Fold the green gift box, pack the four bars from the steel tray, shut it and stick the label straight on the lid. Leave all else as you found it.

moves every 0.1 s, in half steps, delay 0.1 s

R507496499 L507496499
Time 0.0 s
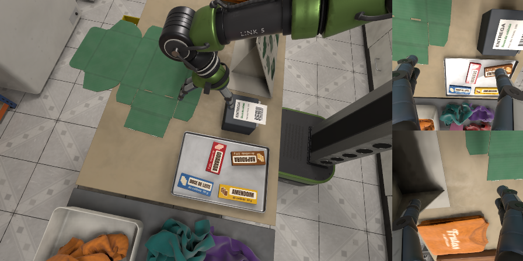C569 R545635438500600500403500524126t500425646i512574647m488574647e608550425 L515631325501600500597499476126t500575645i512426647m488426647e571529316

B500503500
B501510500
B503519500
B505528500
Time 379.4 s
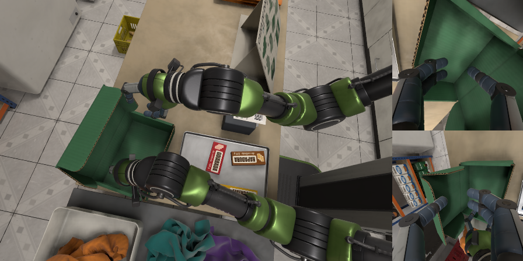C569 R472614311446583513580555477034t500474646i512524646m488525647e591619313 L462653279477594525403479489033t500525646i512475647m488475647e572622237

R506496500 L504496499
hold
hold
L503498500
hold
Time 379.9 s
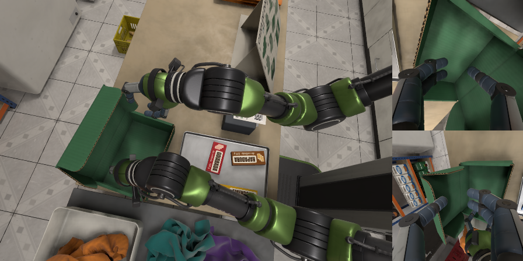C569 R473614311446583513580555477034t500474646i512524646m488525647e591619313 L462652278477594525403479489033t500525646i512475647m488475647e572622237

hold
R507534486496504493500t500505500i500496500m500495500 L504476470512492505500
R511572472493506485500 L504454441528486511500
R513598460489508481500t500505500i500496500m500495500 L506442418537482513500
R512602458489508481500t500505500i500496500m500495500 L505442417539482514500
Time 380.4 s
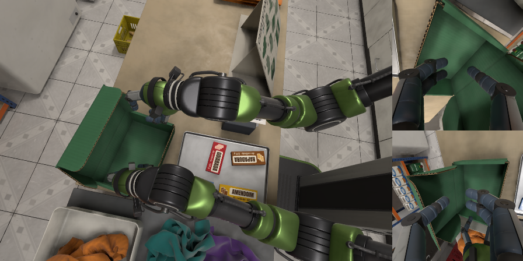C569 R474622308451587511582550473026t500478646i512521646m488521647e592619313 L462647272471590533405477482033t500525646i512475647m488475647e574624234

R499600469489508481500t500505500i500496500m500495500 L494456431533484511500
R489598481490506482500t500505500i500496500m500495500 L484470448526486509500
R478596490488506484500t500505500i500496500m500495500 L476480460522488507500
R475596495488506484500t500505500i500496500m500495500 L476484463519490507500
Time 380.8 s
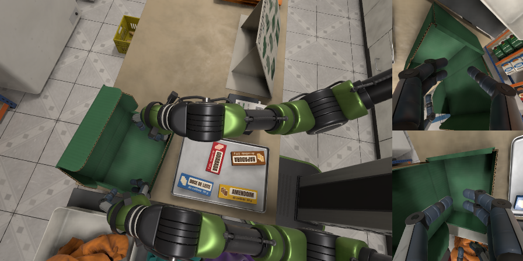C569 R473640302462592508586538467015t500484646i512517646m488515647e591619311 L460640261462580547409475467033t500525646i512475647m488475647e578628226

R476594500490506485500t500505500i500496500m500495500 L474484464519490507500
R477588501490506485500t500505500i500496500m500495500 L473486468518490508500
R480582501492504488500t500505500i500496500m500495500 L471490488
R481576503495504491500t500505500i500496500m500494500 L470496508
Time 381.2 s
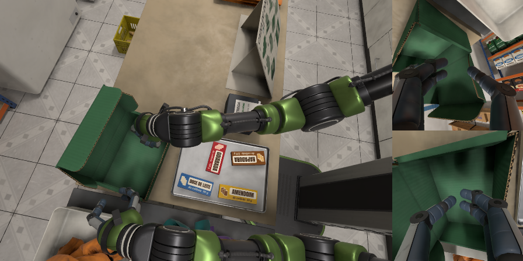C569 R468658302472596503588527461004t500490646i512512646m488509647e585613311 L455637254455572553412476459033t500525646i512475647m488475647e578628223

R487572500496502495500t500504500i500496500 L470502523
R492566499497502497500i500496500 L468502527
R497556497i500495500 L474504528500500500500
R500546497t500501499i500501500 L480502525
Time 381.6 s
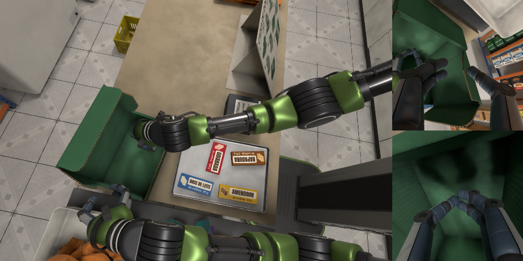C569 R465671302476597501589522459000t500494646i512508646m488505647e579607310 L449638258455571554412476458033t500525646i512475647m488475647e573626224

R503538497t500507496i500497498m500494497 L486502523
R507536499t500515492i500492496m500488494 L489498520
R508536501t500523487i500487494m500483491 L489500515
Rt500523486i500486494m500483491
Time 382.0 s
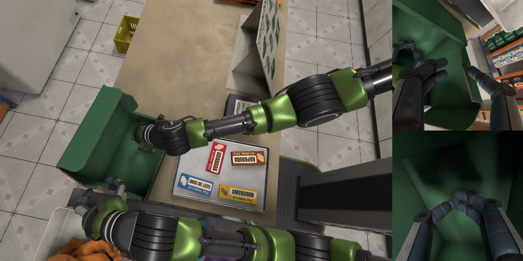C569 R464675301474597502588524459000t500496644i512503643m488502645e576602310 L446638262454571554412475458033t500525646i512475647m488475647e570623226

hold
Rt500520488
Rt500520489 L500498500
hold
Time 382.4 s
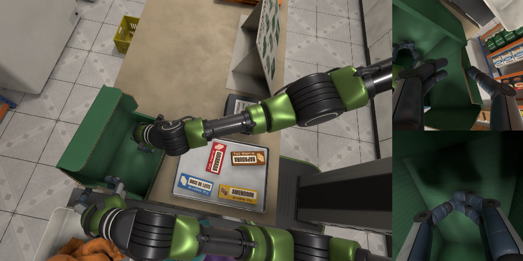C569 R464675301474596502588525459000t500498642i512501643m488500645e575601309 L445638262454571554412475458033t500525646i512475647m488475647e569622226

hold
hold
L497502500
hold
L497500500
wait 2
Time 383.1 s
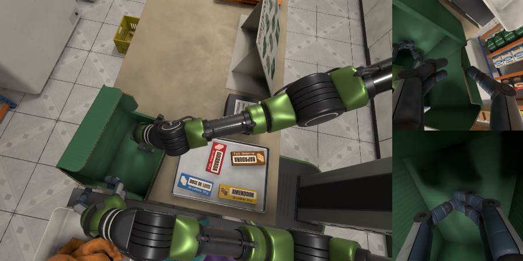C569 R464675301474596502588525459000t500498642i512501643m488500645e574601309 L445638262454571554413475458033t500525646i512475647m488475647e569622226

hold
L503502513
L507502526
L512502535
L514502535
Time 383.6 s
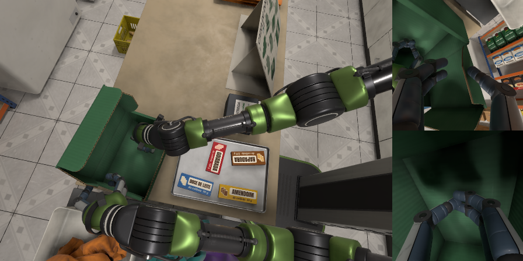C569 R464675301474596502588525459000t500498642i512501643m488500645e575601309 L446638265454571554413475458034t500526646i512475647m488475647e569622227

L513500534
L509500535
L503500534
L499500535
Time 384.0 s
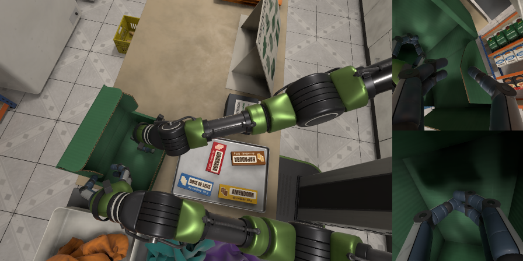C569 R464675301474596502588525459000t500498642i512501643m488500645e575601309 L448638271454571554413475458034t500526646i512475647m488475647e571623229

L493502538
L490502538
L486502536
L485504534
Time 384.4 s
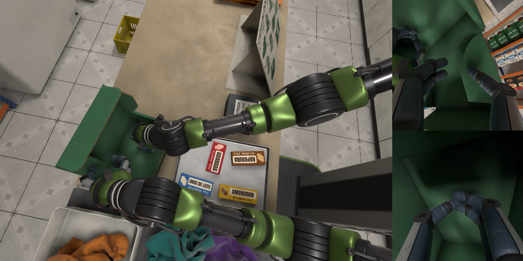C569 R464675301474596502588525459000t500498642i512501643m488500645e575601309 L447638277454571554413475458034t500526646i512475647m488475647e569622232

L481504527
L478502524
L479504521
L480502520
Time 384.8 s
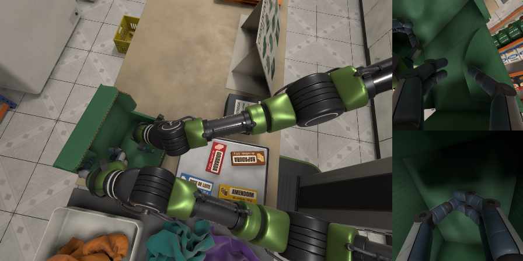C569 R464675301474596502588525459000t500498642i512501643m488500645e575601309 L444639282454571554413475458034t500526646i512475647m488475647e566619235

L488502513
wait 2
L497502500
hold
Lt500501500
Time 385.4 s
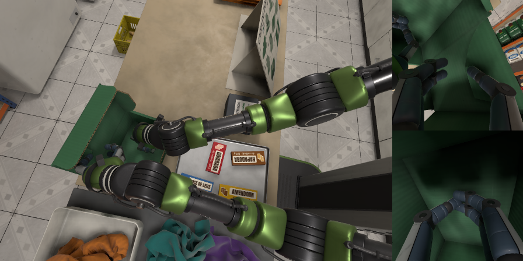C569 R464675301474596502588525459000t500498642i512501643m488500645e575601309 L442639284454571554413475458033t500525645i512475647m488475647e564617236

L502502499
L509502492
L520500483t500502500
L525500471
L525500462
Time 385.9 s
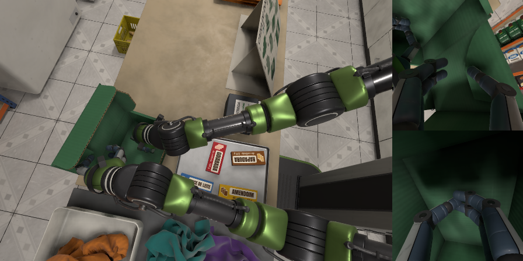C569 R464675301474596502588525459000t500498642i512501643m488500645e575601309 L443639283454571554413475458033t500525645i512475647m488475647e565618235

L522500455
L518500450
L508500448
L499500450t500501501
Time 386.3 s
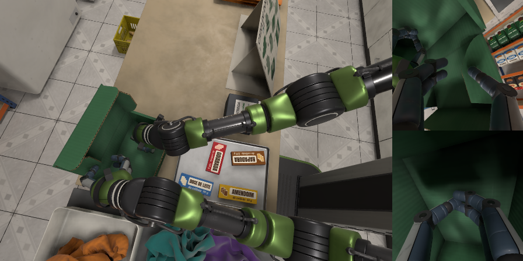C569 R464675301474596502588525459000t500498642i512501643m488500645e575601309 L447638275454571554413475458034t500526645i512475647m488475647e570622231

L492500451t500500501
L494500453t500499500
L512496455
L531494460
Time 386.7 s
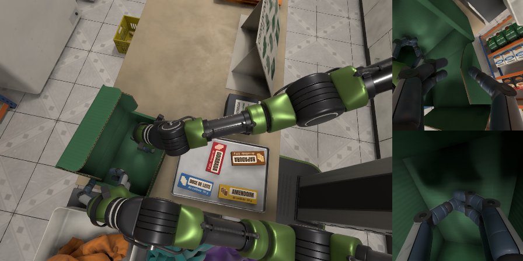C569 R464675301474596502588525459000t500498642i512501643m488500645e575601309 L447638266454571554413475458035t500527646i512475647m488475647e570623228

L529494472
L515498487
hold
hold
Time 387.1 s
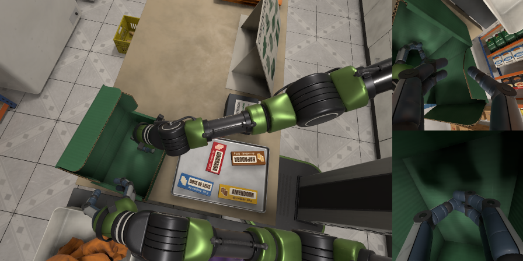C569 R464675301474596502588525459000t500498642i512501643m488500645e574601309 L452637261454571554413475458034t500526645i512475647m488475647e574626225

hold
R517514498 L511500498499502498500t500504500i500496500m500496500
R517494498 L524500495497504497500t500513500i500487500m500488500
R514474498 L535498491496506498500t500513500i500487500m500487500
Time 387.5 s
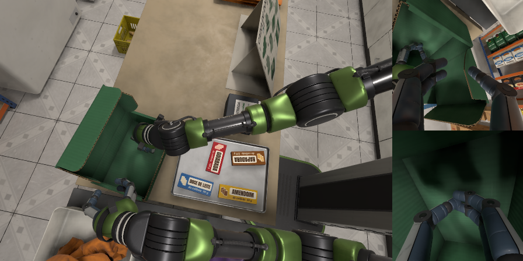C569 R464675301474597502588524459000t500498643i512501643m488500645e575602309 L452638261455571554412476459038t500528645i512473647m488473647e574626225

R510452499 L542494493495508497500
R513422500 L559494494488512495500
R526410499 L574500497482518492500
R533402498 L584504499478522490500
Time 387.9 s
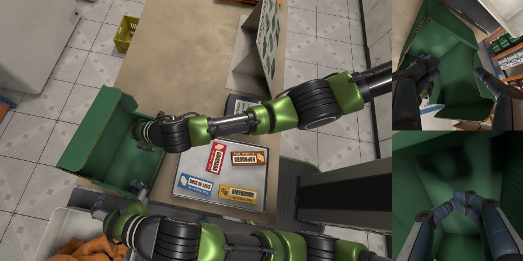C569 R466666301476597501588523459000t500499643i512502644m488501645e579607310 L461637259460575552409476465060t500539645i512462647m488462647e579629224

R538406501 L587506499478524490500
R552412521503502500500 L586510502480526489500
R569416541506506500500 L589514505478526487500
R581420551508508501500 L591514511478526487500
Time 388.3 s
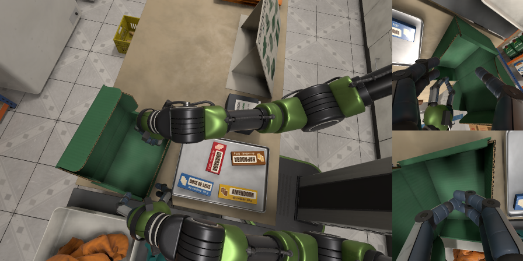C569 R474649302475597502588524459000t500499643i512502644m488501645e585614311 L476639259472584547404478482061t500540645i512462647m488462647e585632223

R582424558510508502500 L592512515477526488500
R564438577510508502500 L598516531475526487500
R541452599510508502500 L604518547475528487500
R522460614510508502500 L609522559475528487500
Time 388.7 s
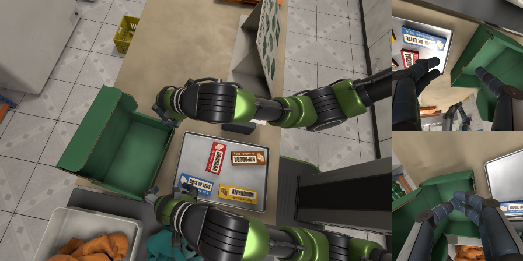C569 R486636314473596509585528456000t500499643i512502644m488501645e594621314 L493642262486592537401484501061t500540645i512462647m488462647e592634224

R515462612510506502500 L607522563475526487500
R510468592 L593524565480522489500
R509478569503502500500 L579526564485518492500
R505484554 L572528562488514492500
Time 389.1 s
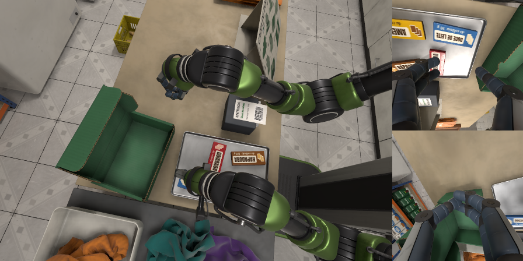C569 R489630333473595514584531455000t500499643i512502644m488501645e595623321 L512647274497597525402493518061t500540645i512462647m488462647e599636227

R502486548 L571528560489512494500
R502486546 L571530560489512494500
R504486544 L565528557490512495500
R504490529 L545518540
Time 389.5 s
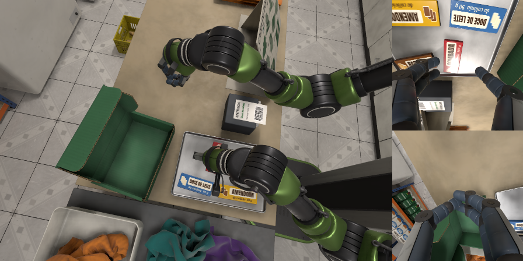C569 R489628341473595514584530455000t500499643i512502644m488501645e594622324 L524652284503598517403498526061t500540645i512462647m488462647e604637229

R505494515 L523508520497504497500
hold
hold
hold
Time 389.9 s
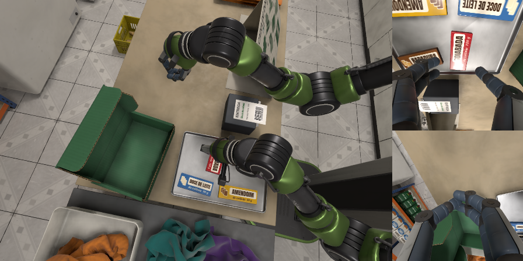C569 R489627344473595514584531454000t500499643i512502644m488501645e594622326 L528654288505599515404500528061t500540645i512462647m488462647e606638230

hold
hold
L503498500
hold
L503498500
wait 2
R502504499 L503504500
R502516499e497516500 L503516500e500518500
R502534499e497534500 L502534499e498536501
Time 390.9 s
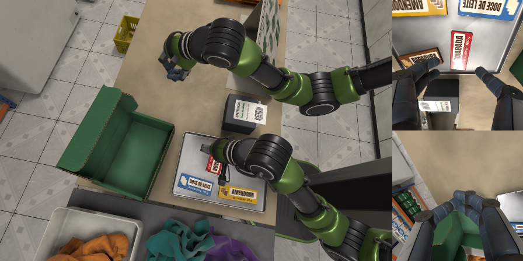C569 R489627344473595514584531454000t500499643i512502644m488501645e594622326 L528654288505599515404500528061t500540645i512462647m488462647e606638230

R502544499e497548500 L502546499e498550501
R500542500e497546500 L502544499e498548501
R501532502e497534500 L502532499e498536501
hold
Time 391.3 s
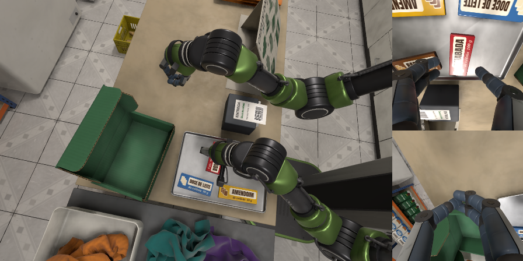C569 R489635344473595514584531455000t500499643i512502644m488501645e594629326 L528661288505599515404500528061t500540645i512462647m488462647e606645230

hold
hold
hold
R502500499
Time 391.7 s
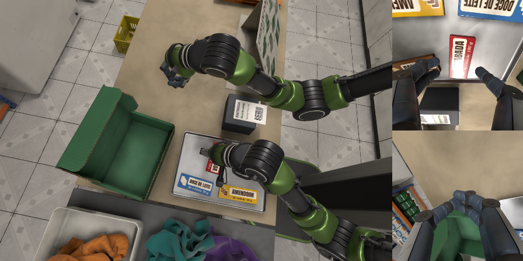C569 R489636344473595514584531454000t500499643i512502644m488501645e594632326 L529663288505599515404500528061t500540645i512462647m488462647e606647230

hold
L500506500
L500520500
L499536498
L499544498
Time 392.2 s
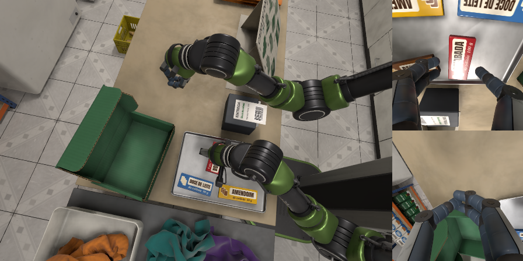C569 R489637344473595514584531454000t500499643i512502644m488501645e594632326 L528664288505599515404500528061t500540645i512462647m488462647e606647230

L499546498
L500538500
L500528500
hold
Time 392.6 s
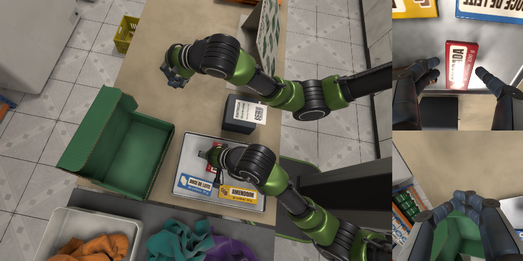C569 R489637344473595514584531455000t500499643i512502644m488501645e594632326 L528672288505599515404500528061t500540645i512462647m488462647e608648228

hold
hold
Lt500497500i500502500m500503500
Lt500495500i500505500m500505500
Lt500495500m500505500
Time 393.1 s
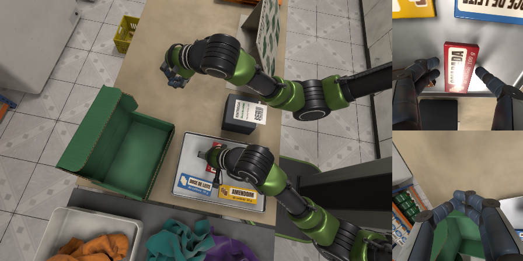C569 R489637344473595514584531454000t500499643i512502644m488501645e594632326 L528674288505599515404500528061t500539645i512461646m488462647e608648228

Lt500495500m500505500
Lt500495500m500505500
Lt500495500m500505500
Lt500499500i500500501m500501500
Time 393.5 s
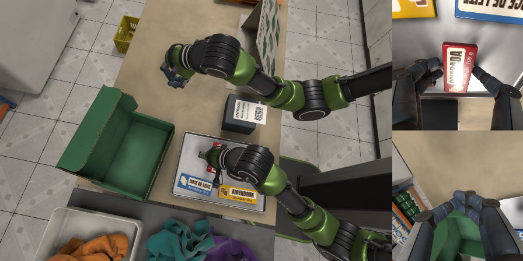C569 R489637344473595514584531454000t500499643i512502644m488501645e594632326 L528674288505599515404501528051t500533646i512462646m488468647e608648228

Lt500495499i500505500m500504499
Lt500489497i500510499m500509498
Lt500483495i500515498m500514497
Lt500485496i500513499m500515497
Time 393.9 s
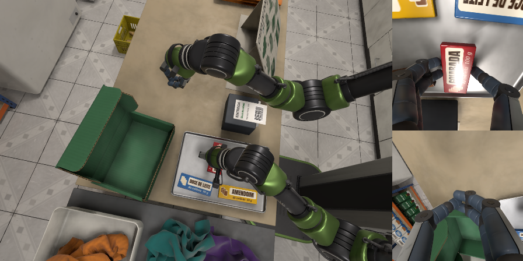C569 R489637344473595514584531454000t500499643i512502644m488501645e594632326 L528674288505599515404501528046t500530645i512466646m488468647e608648228

Lt500485496i500510499m500517496
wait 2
L502492499
L502478499
L502466499
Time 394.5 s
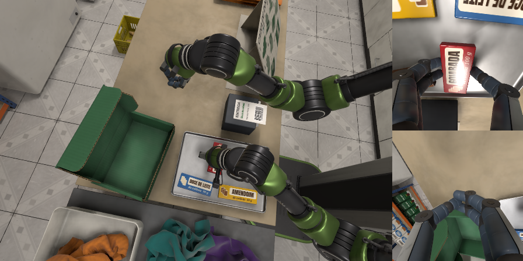C569 R489637344473595514584531454000t500499643i512502644m488501645e594632326 L528673288505599515404501528045t500529644i512467646m488468647e608648228

L502460499
L502470499
hold
L501494502
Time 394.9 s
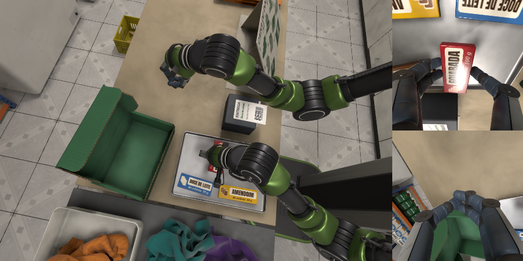C569 R489637344473595514584531454000t500499643i512502644m488501645e594632326 L528668288505599515404500528045t500529644i512467646m488468647e607647229

hold
hold
L495484494500488500500
L490470488501476502500
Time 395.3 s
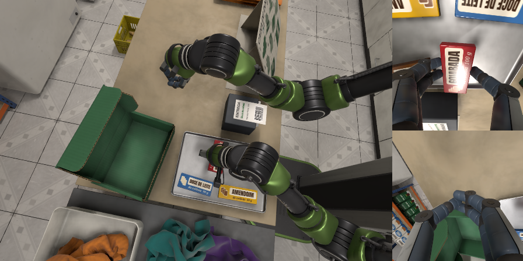C569 R489637344473595514584531454000t500499643i512502644m488501645e594632326 L527667288505599515404500528045t500529644i512467646m488468647e606647229

L487460485501466502500
L487460485500464500500
L485460486500464500500
L483462486500464500500
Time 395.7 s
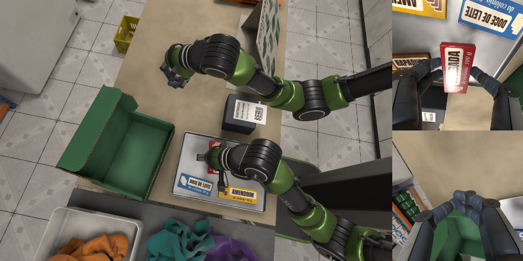C569 R489637344473595514584531454000t500499643i512502644m488501645e594632326 L525661286501599517400500508045t500529644i512467646m488468647e604647231

L476466484500462500500
L466470485500458500500
L460472484500456500500
L457474484500456500500
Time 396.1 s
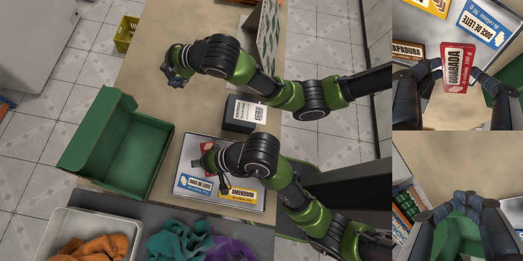C569 R489637344473595514584531454000t500499643i512502644m488501645e594632326 L519655283497599517401500483045t500529644i512467646m488468647e600645234

L457474484498456501500
L457474484498458501500
L457476484500458500500
L457478484500456500500
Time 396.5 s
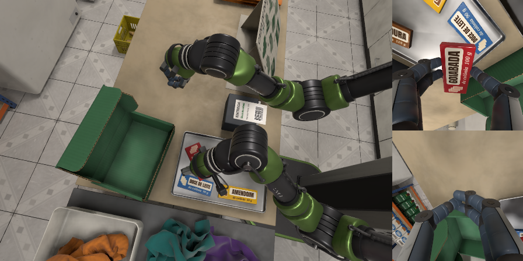C569 R489637344473595514584531454000t500499643i512502644m488501645e594632326 L511651280493599515410500457045t500529644i512467646m488468647e593642238

L453486488500458500500
L448492492501460502500
L444496493501462502500
L442496494500460500500
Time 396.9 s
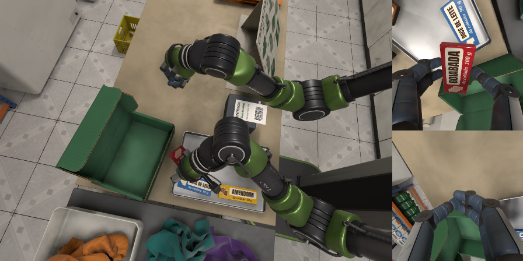C569 R489637344473595514584531454000t500499643i512502644m488501645e594632326 L502649278489598513424500435045t500529644i512467646m488468647e585638242

L444494493498460501500
L444492493498462501500
L442494492501462502500
L435494492501462502500
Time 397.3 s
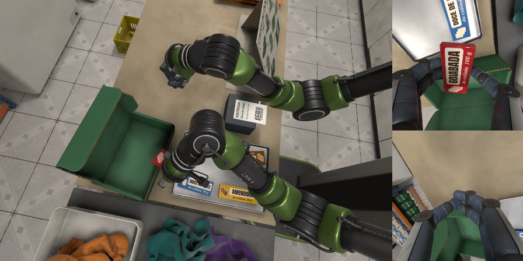C569 R489637344473595514584531454000t500499643i512502644m488501645e594632326 L491648277486599510442500419045t500529644i512467646m488468647e577632245

L421498500501466502500
L404498509500470500500
L395500514500474500500
L397504515500478500500
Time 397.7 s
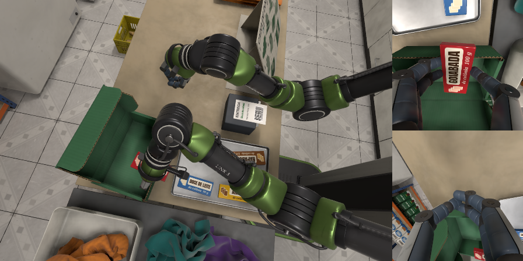C569 R489637344473595514584531455000t500499643i512502644m488501645e594632326 L476648277484599507460500408045t500529644i512467646m488468647e566623249

L421514513500486503500
L450528509
L477544507
L493554504501500502500
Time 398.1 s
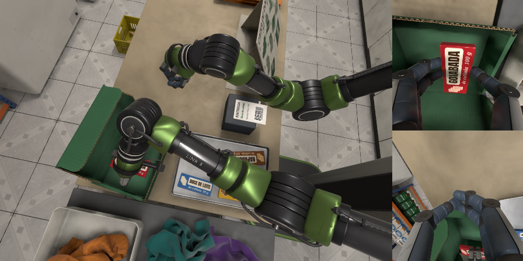C569 R489637344473595514584531454000t500499643i512502644m488501645e594632326 L462652279484598505468500405045t500529644i512467646m488468647e554608253

L500562503
L501560502
L501542502
hold
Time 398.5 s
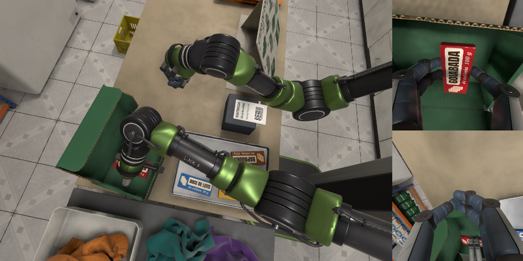C569 R489637344473595514584531455000t500499643i512502644m488501645e594632326 L461663280483598506468500405045t500529644i512467646m488468647e553607254

hold
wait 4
L503496497
Lt500486497i500510498m500518495
hold
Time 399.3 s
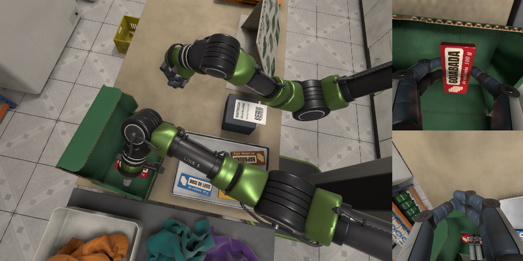C569 R489637344473595514584531454000t500499643i512502644m488501645e594632326 L461665280483598506468500405045t500529645i512467646m488468647e553607254

hold
L502512499
L500528500
L502538499
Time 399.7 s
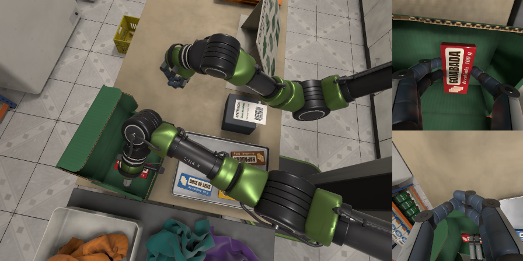C569 R489637344473595514584531454000t500499643i512502644m488501645e594632326 L461666280483598506468500405045t500530645i512468646m488469646e553607254

L503536500
L504530499
L504520502
hold
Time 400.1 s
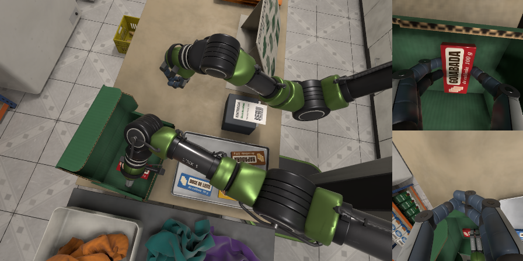C569 R489637344473595514584531454000t500499643i512502644m488501645e594632326 L461673280483598506468500405045t500530645i512468646m488469646e552605254

hold
hold
L503498497t500489497i500507499m500513497
Lt500496500i500502500m500504500
Lt500501500i500499500m500499500
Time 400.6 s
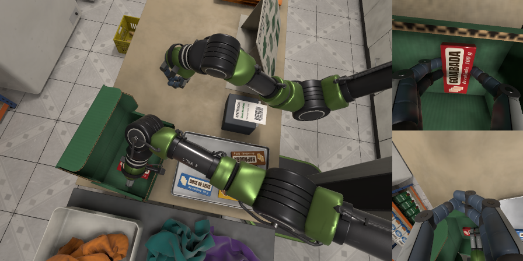C569 R489637344473595514584531454000t500499643i512502644m488501645e594632326 L460674281483598506468500405045t500530645i512468646m488469646e552604255

Lt500502500i500498500m500498500
Lt500503500i500496500m500497500
Lt500504500i500495500m500496500
Lt500507500i500493500m500495500
